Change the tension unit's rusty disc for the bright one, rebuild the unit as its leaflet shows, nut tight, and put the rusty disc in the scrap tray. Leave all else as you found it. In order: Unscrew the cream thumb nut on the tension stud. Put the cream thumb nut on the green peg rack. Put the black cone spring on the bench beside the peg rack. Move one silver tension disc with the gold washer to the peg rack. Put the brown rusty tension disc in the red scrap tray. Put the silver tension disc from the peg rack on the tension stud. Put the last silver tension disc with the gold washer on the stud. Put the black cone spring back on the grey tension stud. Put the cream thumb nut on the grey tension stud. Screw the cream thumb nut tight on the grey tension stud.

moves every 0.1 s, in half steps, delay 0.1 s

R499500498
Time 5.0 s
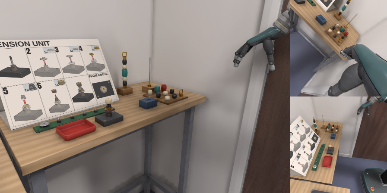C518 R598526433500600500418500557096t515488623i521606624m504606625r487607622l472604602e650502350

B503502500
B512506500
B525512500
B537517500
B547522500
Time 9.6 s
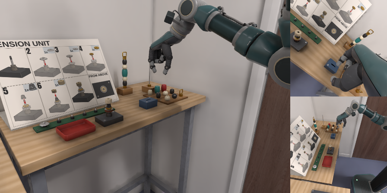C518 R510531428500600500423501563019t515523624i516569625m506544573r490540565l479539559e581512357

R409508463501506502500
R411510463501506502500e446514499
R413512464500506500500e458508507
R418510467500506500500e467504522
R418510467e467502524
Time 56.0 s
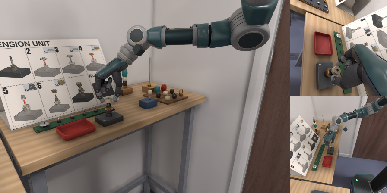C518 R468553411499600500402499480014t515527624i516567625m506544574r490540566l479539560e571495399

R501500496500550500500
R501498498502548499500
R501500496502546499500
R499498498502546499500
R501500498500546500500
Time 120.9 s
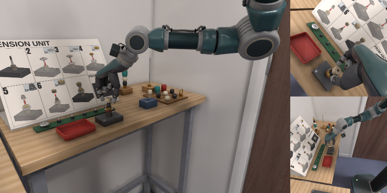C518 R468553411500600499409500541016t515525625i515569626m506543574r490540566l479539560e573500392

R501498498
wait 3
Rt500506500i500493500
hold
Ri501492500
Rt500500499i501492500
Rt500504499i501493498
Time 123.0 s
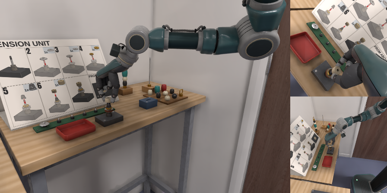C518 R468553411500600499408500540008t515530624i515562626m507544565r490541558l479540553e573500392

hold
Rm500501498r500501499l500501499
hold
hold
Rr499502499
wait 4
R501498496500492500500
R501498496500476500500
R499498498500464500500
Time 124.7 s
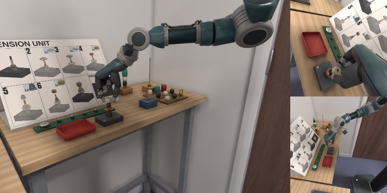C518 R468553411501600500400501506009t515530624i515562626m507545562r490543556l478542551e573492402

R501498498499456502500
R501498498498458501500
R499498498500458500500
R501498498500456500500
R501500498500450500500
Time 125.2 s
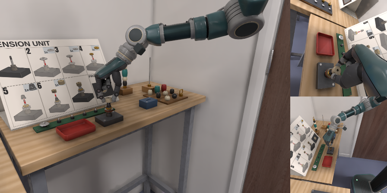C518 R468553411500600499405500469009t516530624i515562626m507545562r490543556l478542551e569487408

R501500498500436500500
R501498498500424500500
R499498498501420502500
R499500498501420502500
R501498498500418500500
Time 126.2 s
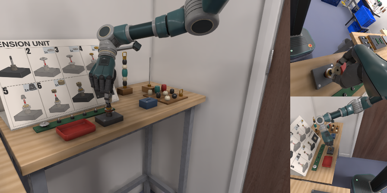C518 R468553411499600498502498400008t516530624i515562626m507545562r490543556l478542551e538485410

R501498498502414499500t499511497
R501498498500412500500
R499500498501412502500
R499498496502414501500
R499498496502420501500
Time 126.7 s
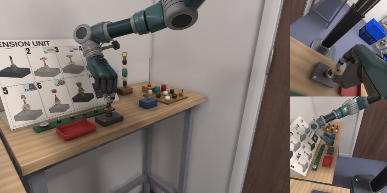C518 R469553411500600497569498428008t515530624i515562626m507545562r490543556l478542551e522481408

R499500496502446499500
hold
hold
hold
R501498498500500500500
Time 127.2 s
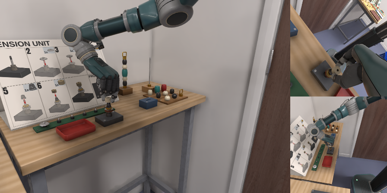C518 R468553411500600498591499459008t515530624i515562626m507545562r490543556l478542551e519480407

hold
R501496496
R501496496e497490505
hold
R499496498
Re495492504
R499496496
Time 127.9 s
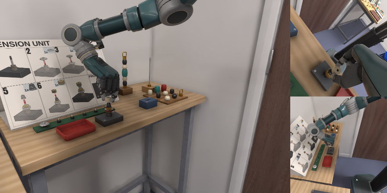C518 R468552411501600498591499459008t515530624i515562626m507545562r490543556l478542551e519479408

R501496496
R501496496e497490503
hold
R499496498
R499496498
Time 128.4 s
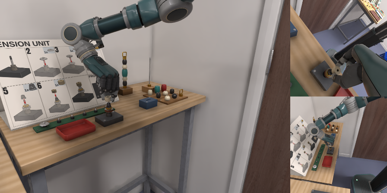C518 R468552411500600498591499459008t515530624i515562626m507545562r490543556l478542551e518476409

hold
hold
hold
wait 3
R501494498500502500500t502514496i502484495m500500501e498490507
R501492498500506500500t503524491i504475489r500500501l500500501
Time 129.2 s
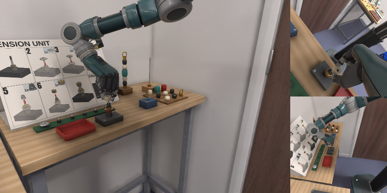C518 R468551411501600498591499459008t514530624i515562626m507545562r490543556l478542551e518476409

R501488498500514500500t504531487i506468485e500484508
R501488496500518500500i504468484
R501488498502524499500t508531487i499468484r500500499
R501490496500530500500t511531487l500500499
R501488498500534500500t511532486i505469485
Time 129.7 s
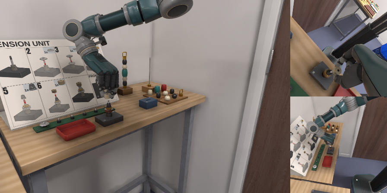C518 R468549411500600498586499449007t510531624i517561626m507545563r490543557l478542552e519474411

R499488498500538500500
R499490498500540500500e513498509
R499492496500540500500t503532486m500500499
R499492496502538499500
R498494494502540499500
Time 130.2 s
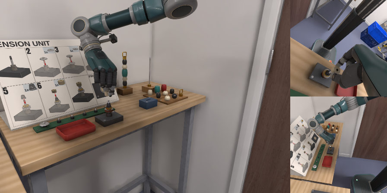C518 R468547411500600498565498424007t519531624i516561626m507545563r490543556l478542551e523474413

R496496495500540500500t500532486
R495496497500540500500
R495496497500540500500
R495496497500538500500
R495496497500538500500
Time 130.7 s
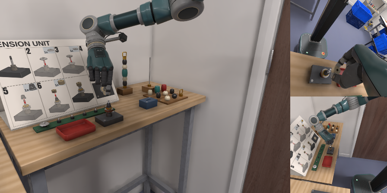C518 R467546411500600499535499406007t518531624i515561626m507545562r490543556l478542551e529475414

R495498497500540500500
R493498498500540500500
R494498500500540500500
R495500497502540499500
R495498497502540499500
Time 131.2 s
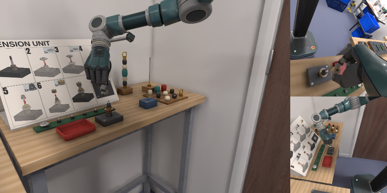C518 R465546411500600498505498400007t517531624i515561626m507545562r490543556l478542551e535477415

R496500495500538500500t500531486i506468484
R495498495500538500500
R495500495500540500500
R491498498501540502500
R489500499501540502500
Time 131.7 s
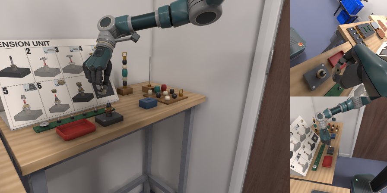C518 R464546411501600499468499405007t513531624i516561626m507545562r490543556l478542551e543478416

R487500497500540500500t507531487
R485502498502540499500
R481502497502538499500
R478502496500538500500
R476502496501540502500
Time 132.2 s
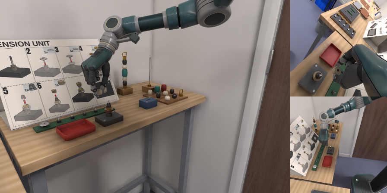C518 R460546411501600499438500422007t512531624i516561626m507545562r490543556l478542551e549479415

R474504497502540501500t508532486e509500502
R474504497502540499500
R470502498500540500500
R470502498500540500500
R468504498502538499500
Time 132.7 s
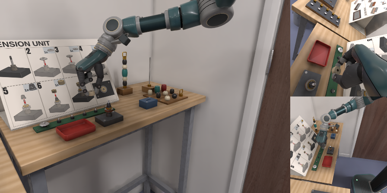C518 R453547411501600499415500448007t515531624i516561626m507545562r490543556l478542551e550480415

R468504498502538499500
R468504496501540502500
R469504494501540502500
R471504493502540499500
R469502494502540499500
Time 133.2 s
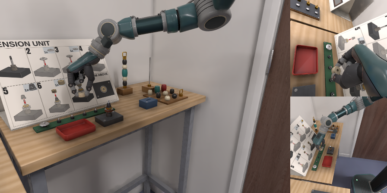C518 R445549411500600499402500479007t515531624i516561626m507545562r490543556l478542551e548482414

R470504496501540502500
R470508498501540502500
R476514496500540500500
R478516496502540499500
R487522497502540499500
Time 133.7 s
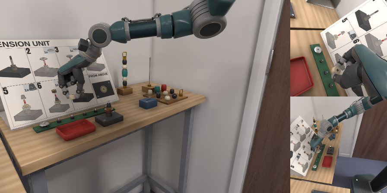C518 R438551411500600499401500514007t516531624i516561626m507545562r490543556l478542551e543488409

R493526498502540499500
R499528498502540499500
R499526496502540499500e487526468
R501524496500536500500
R501520498500532500500
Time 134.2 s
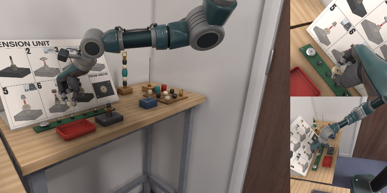C518 R436557411500600500412500547007t516531624i516561626m507545562r490543556l478542551e540496400

R501520498502528499500
R499516498502526499500
R499512498502522501500
R501510498500518500500
R503508497500512500500
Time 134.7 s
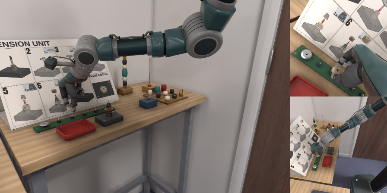C518 R436562411500600500426500567007t516531624i516561626m507545562r490543556l478542551e537500394

R501504498502508499500
R501502498502506499500
hold
hold
hold
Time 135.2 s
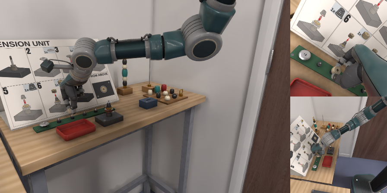C518 R436563411500600500431500572007t516531624i516561626m507545562r490543556l478542551e536502392

R499502498
R500504500
R498508501
R500508500
R499508498
R501506498
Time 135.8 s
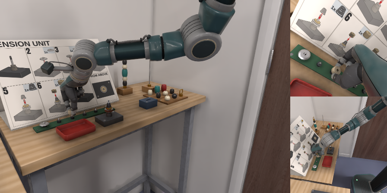C518 R436565411500600500431500572007t516531624i516561626m507545562r490543556l478542551e536502392

R499506498
R501506498
R501504498
R501504498
Rt506532486i505469485
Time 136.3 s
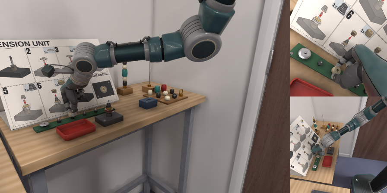C518 R436567411500600500431500572007t516531624i516561626m507545562r490543556l478542551e535502391

R501502496
hold
hold
R499500496
hold
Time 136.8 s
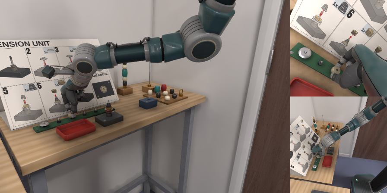C518 R436567411500600500431500572007t518531624i516561626m507545562r490543556l478542551e535502391

hold
hold
Rt501517495i503483494
Rt500499500i500499500
Ri500501500
Rt500499500i499502500
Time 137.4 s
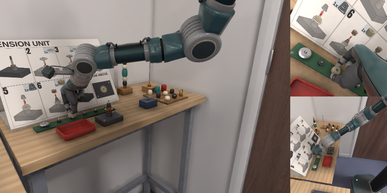C518 R436567411500600500431500572010t518529624i516562626m507545562r490543556l478542551e535502391

Rt501499500
Rt501498500i500502500
Rt499492499i500508499m500499504r500499504l501499503
Rt498494500
Rt497496500i499505500m500499508r500498507l501498506
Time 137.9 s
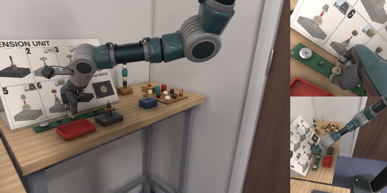C518 R436567411500600500431500572017t518524624i515568626m507544564r490542558l478541552e535502391

Ri500501500m500499507l500499504
Rt499501500m500500506r500500503l500500503
Rm500500502r500500502l500500502
Rm500500502r500500502
hold
Rr500500502l501500501
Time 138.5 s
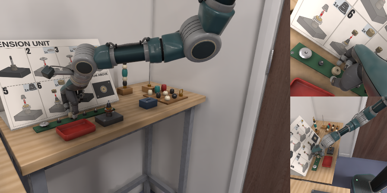C518 R436567411500600500431500572019t516523624i515571625m507543573r490541565l478540558e535502391

R501498498t499500500m499500501
R502494499
R502488499l500500501
R501478498
R498468494
R503460495
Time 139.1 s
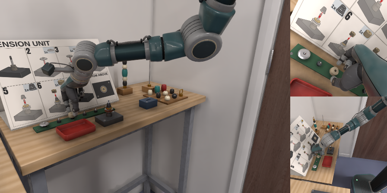C518 R436565412500600500431500572019t515523624i516571625m506543574r490541566l479540560e536502392

R507454496
R522454496e525486524
R534456495
R551466496
R562474493
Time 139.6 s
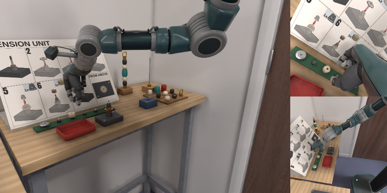C518 R441554411500600500431500572019t515523624i516571625m506543574r490541566l479540560e541500396

R571480495
R570480497500498500500
R568484500
R564486499
R562492497
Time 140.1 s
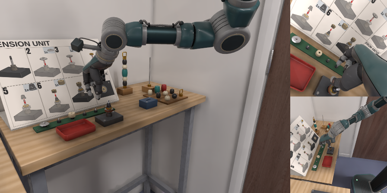C518 R458549411500600501430499572019t515523624i516571625m506543574r490541566l479540560e557497400

R555500495
R543516496
R527530499
R512536499
R503534497
